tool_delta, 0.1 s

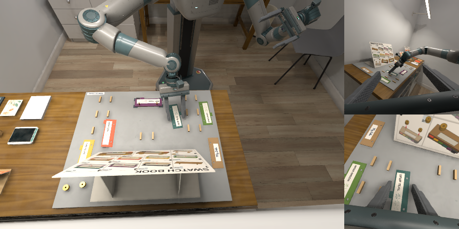R 34 697 410, 9 88 -47, -98 0 -18, 61. L 450 437 704, -88 7 -47, -46 -39 80, 128. Base. Camera 722, 2 86 52, 100 -2 0

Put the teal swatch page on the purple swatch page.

R500500502500500500482 L500500500500500500500 B500500500
